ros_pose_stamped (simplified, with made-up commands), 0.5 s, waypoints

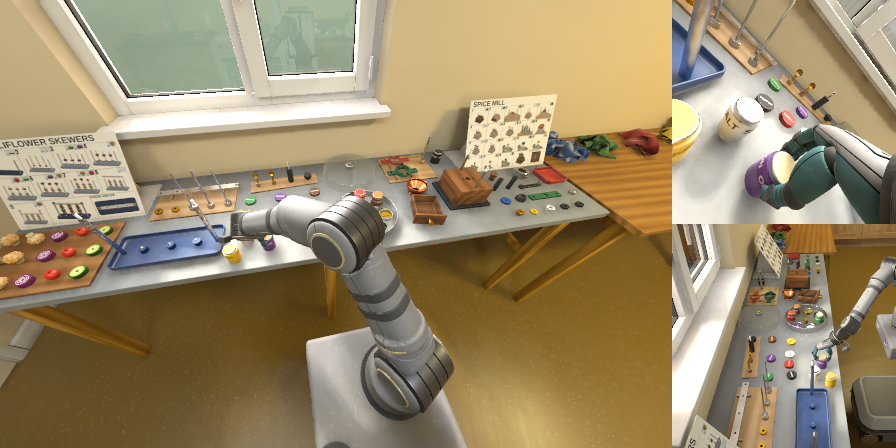R 504 276 45, 0 -1 -100, 98 -17 0, 37, tips 13 14 104, 18 64 105, 3 63 105. Base. Camera 16 144 635, 64 -13 -75, -20 -98 0
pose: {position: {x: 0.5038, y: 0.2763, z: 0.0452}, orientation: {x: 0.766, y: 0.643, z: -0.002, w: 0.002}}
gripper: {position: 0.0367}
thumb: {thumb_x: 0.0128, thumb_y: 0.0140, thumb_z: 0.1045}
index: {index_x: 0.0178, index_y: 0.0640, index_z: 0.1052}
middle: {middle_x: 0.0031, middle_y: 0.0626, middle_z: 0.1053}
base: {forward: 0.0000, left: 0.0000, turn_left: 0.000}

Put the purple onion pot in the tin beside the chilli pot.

pose: {position: {x: 0.5007, y: 0.2104, z: 0.0831}, orientation: {x: 0.731, y: 0.683, z: 0.000, w: 0.001}}
gripper: {position: 0.0220}
thumb: {thumb_x: 0.0140, thumb_y: 0.0357, thumb_z: 0.0995}
index: {index_x: 0.0171, index_y: 0.0501, index_z: 0.1023}
middle: {middle_x: 0.0036, middle_y: 0.0540, middle_z: 0.1031}
